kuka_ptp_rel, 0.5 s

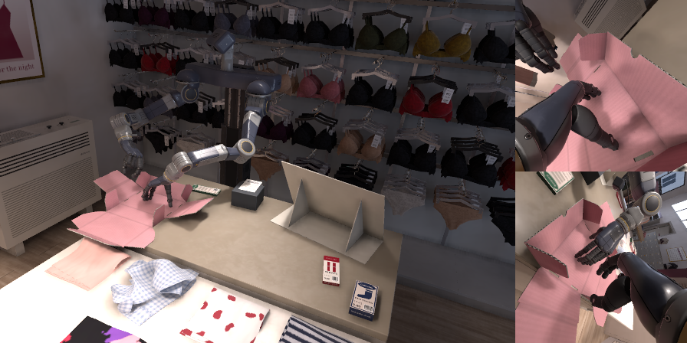R joints 35 65 -64 69 82 -65 -75, 630 -131 120, 44 -1 -90, 3 100 0, 42, tips 15 18 124, 24 75 126, 7 75 126, -10 40 66, -21 39 59. L joints 9 61 -55 42 79 -68 -76, 616 11 16, 15 0 -99, 2 100 0, 96, tips 15 12 123, 21 -102 125, 5 -106 125, -12 -106 122, -28 -103 103. Torso joints 610. Base. Camera 1716 939 820, -84 -36 -41, -42 90 7

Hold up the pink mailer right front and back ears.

R: PTP_REL {A1 -4.26, A2 -4.17, A3 2.70, A4 -9.68, A5 -0.84, A6 16.10, A7 -18.97}
R: GRIP(42.2)
L: PTP_REL {A1 0.06, A2 0.06, A3 -0.01, A4 0.14, A5 -0.01, A6 -0.10, A7 0.12}
L: GRIP(86.3)
L: SET_index({index_x 0.1, index_y 1.2, index_z 0.3})
L: SET_middle({middle_x -1.0, middle_y -0.1, middle_z 0.0})
SET_torso({t1 -1.0})
